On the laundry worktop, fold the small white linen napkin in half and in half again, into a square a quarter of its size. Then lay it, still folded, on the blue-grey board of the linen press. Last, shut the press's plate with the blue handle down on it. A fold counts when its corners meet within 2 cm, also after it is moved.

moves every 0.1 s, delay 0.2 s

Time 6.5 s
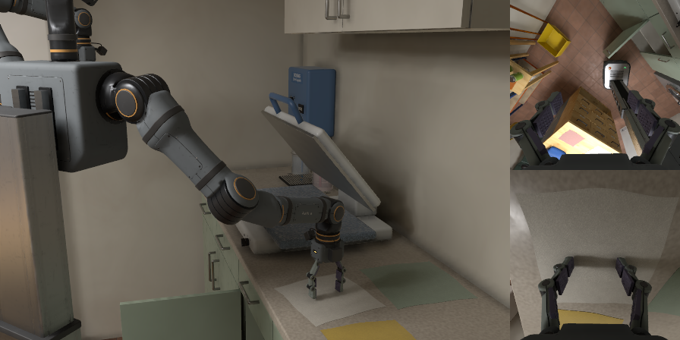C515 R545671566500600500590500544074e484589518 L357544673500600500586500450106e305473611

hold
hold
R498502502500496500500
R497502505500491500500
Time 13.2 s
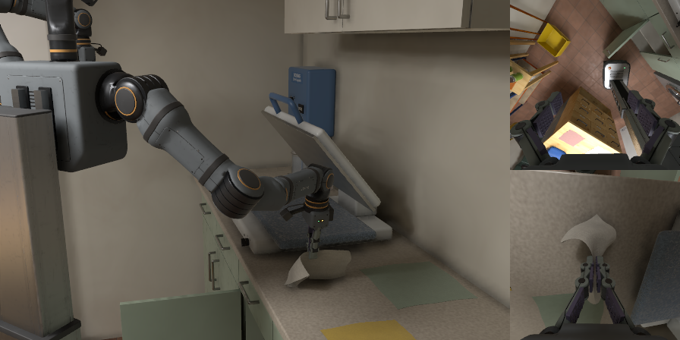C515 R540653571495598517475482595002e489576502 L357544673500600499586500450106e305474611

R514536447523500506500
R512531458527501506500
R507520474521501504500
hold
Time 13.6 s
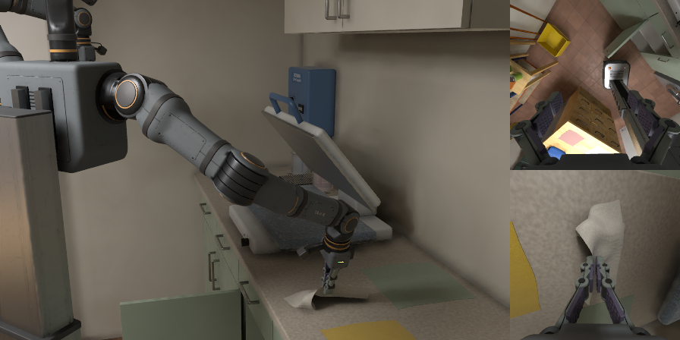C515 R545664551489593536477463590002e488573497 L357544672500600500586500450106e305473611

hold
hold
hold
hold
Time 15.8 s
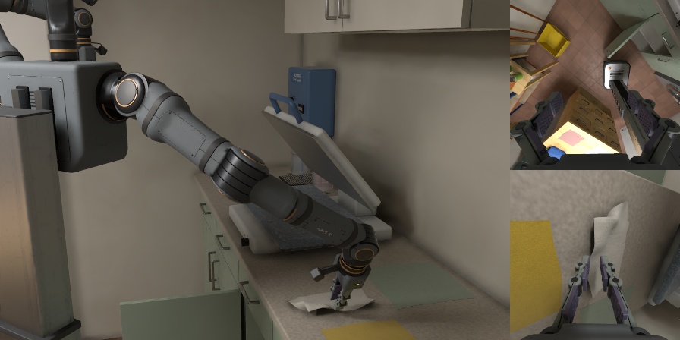C515 R548661540485588545468453582018e490567494 L357544673500600500586500450106e305473611

R498496501496479493500
R498497501496479493500
R498497500496479493500
R498497501496478493500
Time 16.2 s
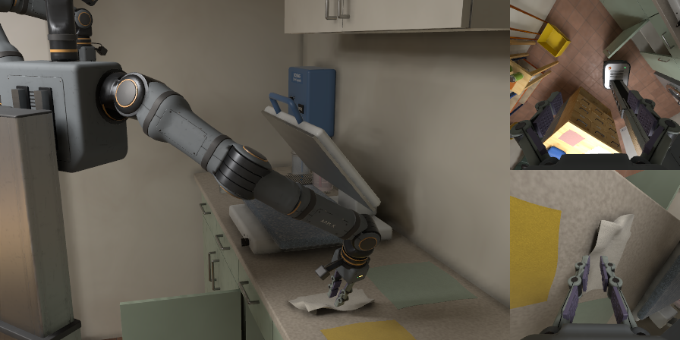C515 R548660541482591537444460573018e491567496 L357544673500600500586500450106e305473611

R498496501496478493500
R498496502496478493500
R498497501496479493500
R498497502496479493500
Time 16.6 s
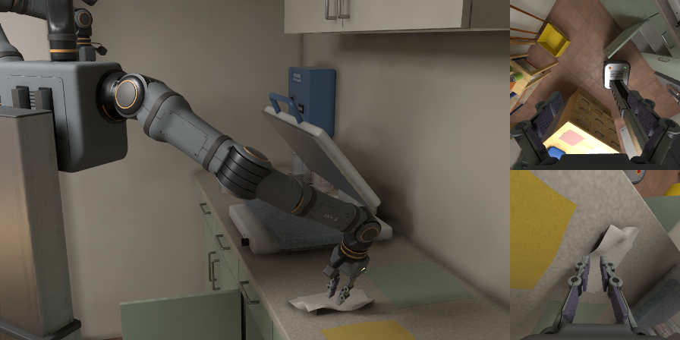C515 R547659541481594528426468559018e492568497 L357544673500600500586500450106e305473611

R498497502496479493500
R498496502496479493500
R498496501496479492500
R498497502496479492500
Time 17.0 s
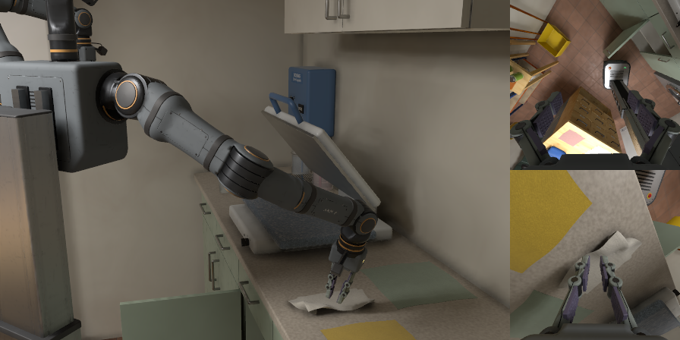C515 R547659542483597519411477539018e492568497 L357544673500600500586500450106e305473611

R498497502496478493500
R498497502496478493500
R498497501496479493500
R498497502496479493500
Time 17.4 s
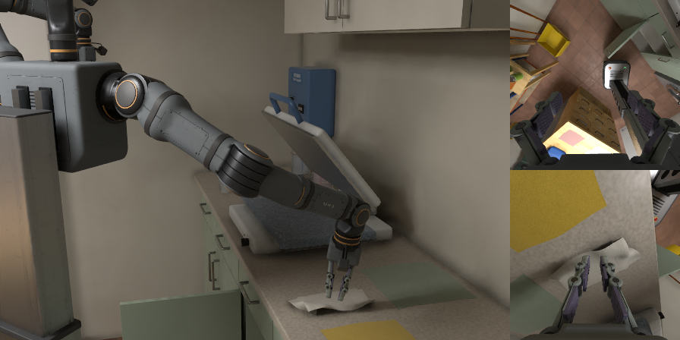C515 R547658543488599510402487515018e492567497 L357544673500600500586500450106e305473611

R498497502496479493500
R498496502497480493500
R498497501497483494500
R499497501498487496500
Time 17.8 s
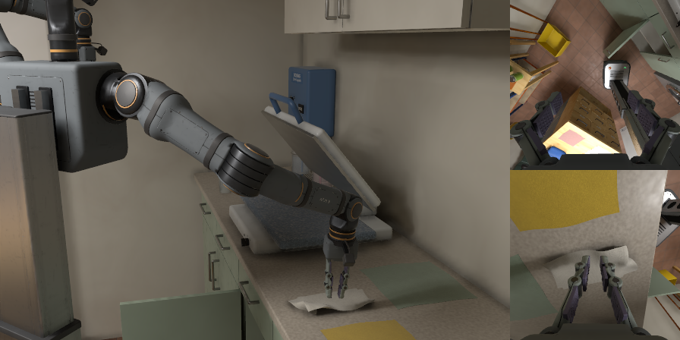C515 R547657544495600503401495490018e492566496 L357544673500600500586500450106e305473611

R499498501499492498500
R499498500
hold
hold
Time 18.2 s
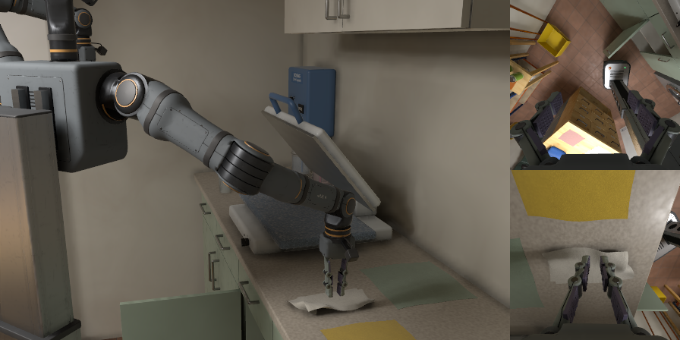C515 R547657544499600500403500475018e492565495 L357544673500600500586500450106e305473611

hold
hold
R498499499
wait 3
R501501499500500499540
R503504500500500499540
R504506501500500500540
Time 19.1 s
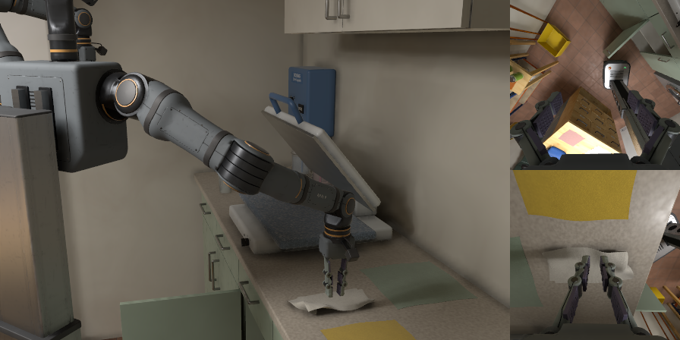C515 R547657544499600500403500475018e492565495 L357544673500600500586500450106e305473611

R505506502500500500540
R505506503500500500540
R505506503500500500540
R505506502500500499540
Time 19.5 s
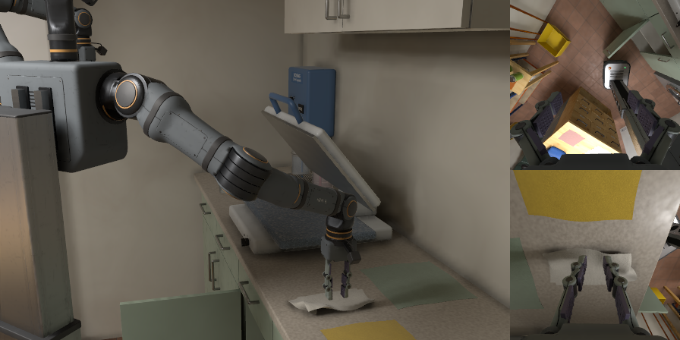C515 R549659545499600500403500475042e491570498 L357544673500600500586500450106e305473611

R504506502500500499527
R504507502
R504508501
R502514501
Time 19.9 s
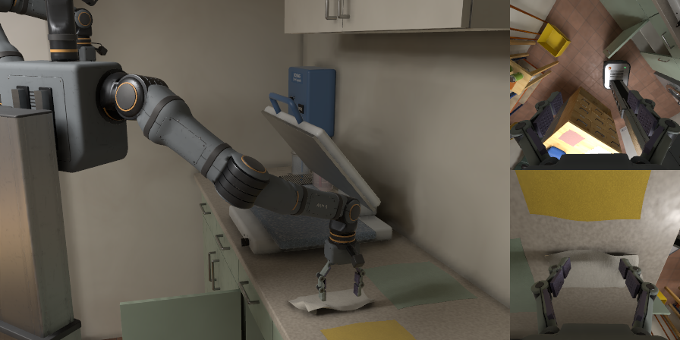C515 R551662546500600500403500475090e490575502 L357544673500600500586500450106e305473611

R501519500
R499521500
R499518500
R503514501
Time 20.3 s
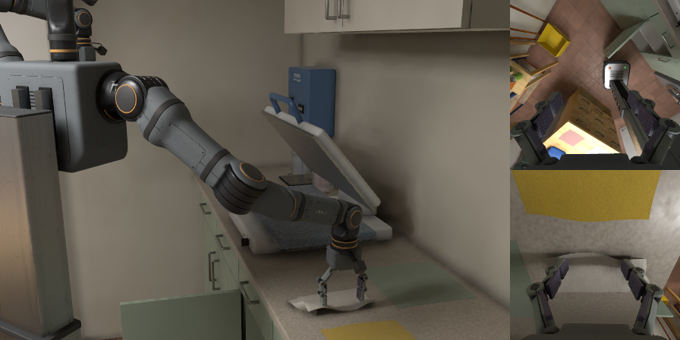C515 R552667546500600501403500475090e488580507 L357544673500600500586500450106e305473611

R507509502
R513505504
R517503505
R521503506
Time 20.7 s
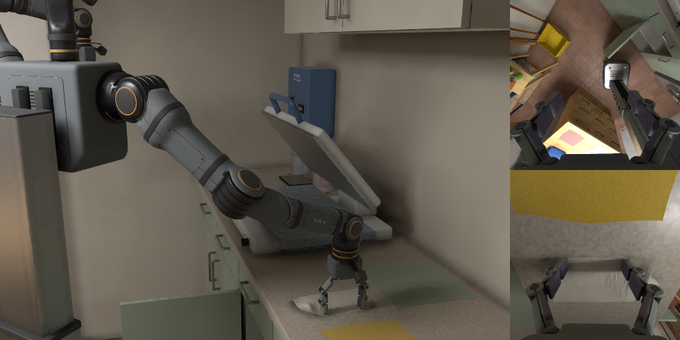C515 R554672547500600501403500475091e488583513 L356544673500600500586500450106e305473611

R521503506
R515502505
hold
hold
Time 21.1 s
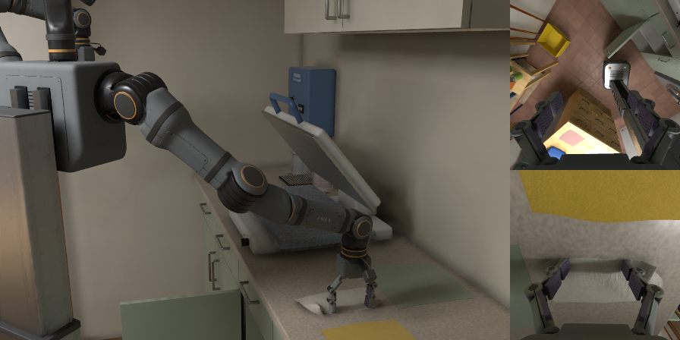C515 R560672549499600500403499475091e491582524 L356544673500600500586500450106e305473611

R500502499500500499500
hold
hold
hold
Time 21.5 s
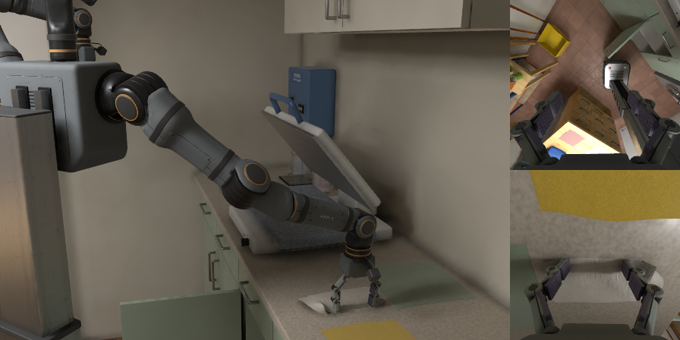C515 R561672549499600500403499475090e492582525 L356544673500600500586500450106e305473611

R489502498
R477502496
R465503495
R459503494
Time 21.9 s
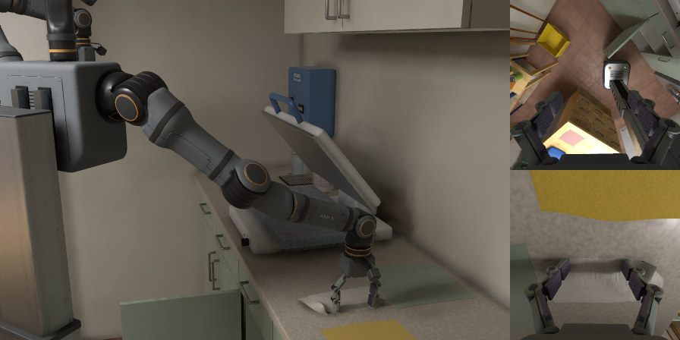C515 R560672549500600500403500475091e490583520 L357544673500600499586500450106e305473611

R456503494
R456503495
R457502495
R458502495
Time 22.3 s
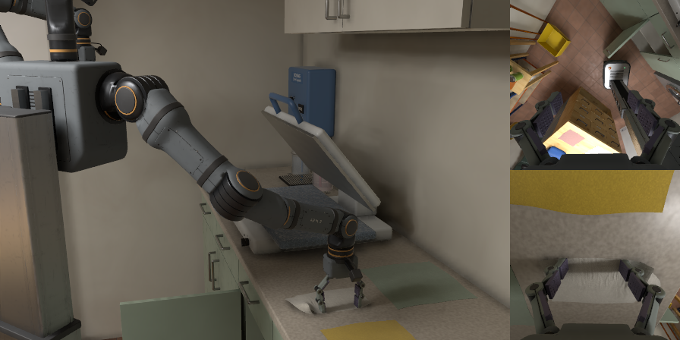C515 R547672548502600500403502475090e485582504 L356544673500600500586500450106e305473611

R458503495
R458503494
R459503494
R463502494
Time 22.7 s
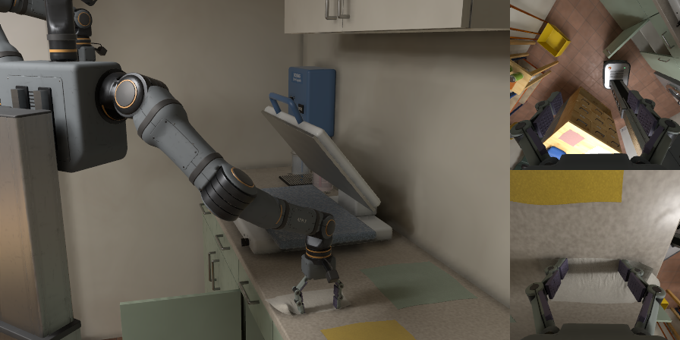C515 R534672547502600500403502475091e483577494 L357544673500600499586500450106e306473611

R473502496
hold
hold
hold
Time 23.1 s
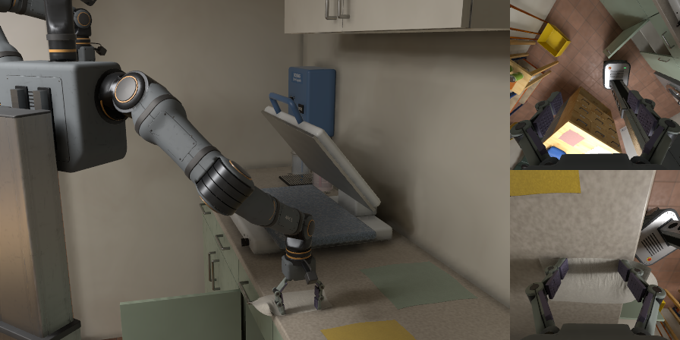C515 R523672546502600501403502475090e482573489 L356544673500600500586500450106e306473611

hold
hold
hold
hold
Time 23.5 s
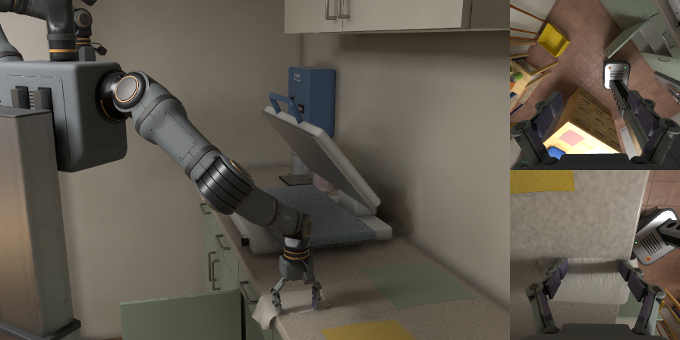C515 R523672546501600501403501475091e483573489 L357544673500600500586500450106e306473611

hold
hold
hold
hold
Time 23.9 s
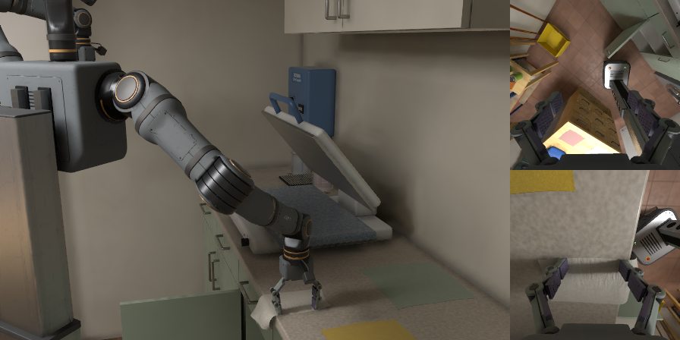C515 R523672546501600501403501475091e483573489 L356544673500600500586500450106e306473611

R506503501
R515503503
R523503506
R526503507
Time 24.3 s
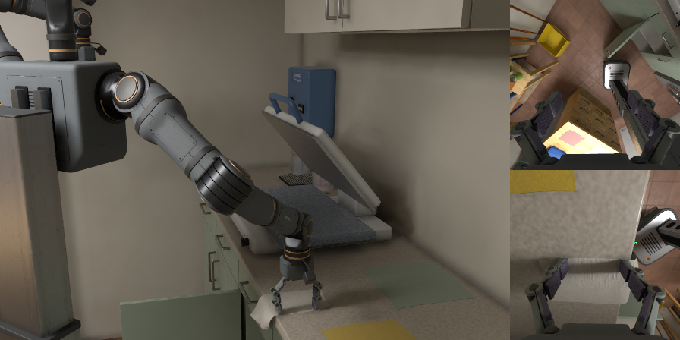C515 R525672547500600500403500475091e482574491 L356544673500600500586500450106e306473611

R528503508
R528503508
R527503508
R526502508
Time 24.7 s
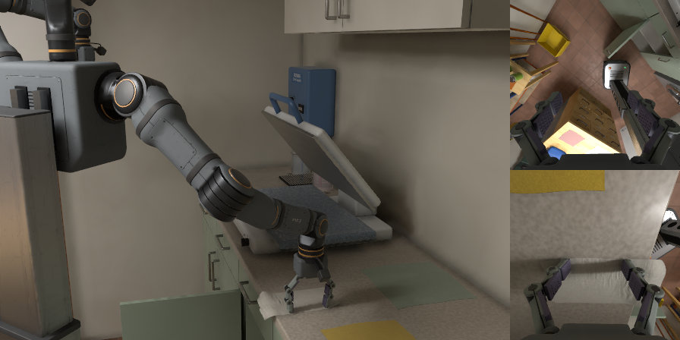C515 R535672550498600500403498475091e483580498 L356544673500600500586500450106e306473611

R526502508
R524502507
R517502505
hold
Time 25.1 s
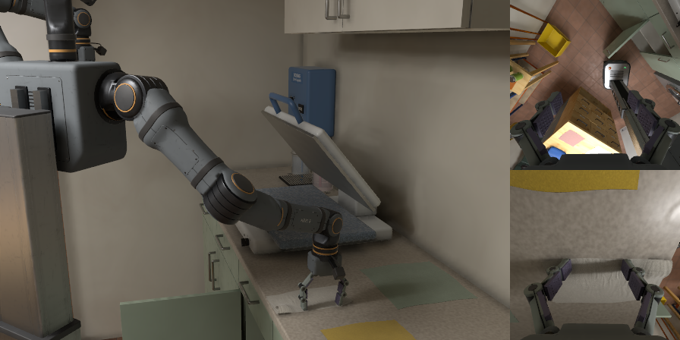C515 R544672553498600500403498475090e484584507 L356544673500600500586500450106e306473611

hold
hold
R500503501500495498500
R499503504500490499500
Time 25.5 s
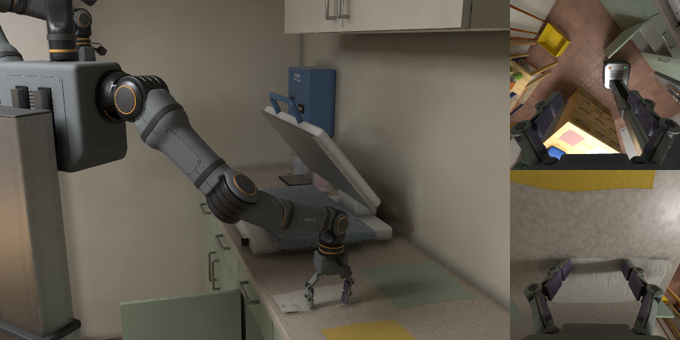C515 R545672553499600500403499475090e485585509 L356544673500600500586500450106e305473611

R498503507500483499500
R498503509501479499500
R497503510501477499500
R496503511501476499500
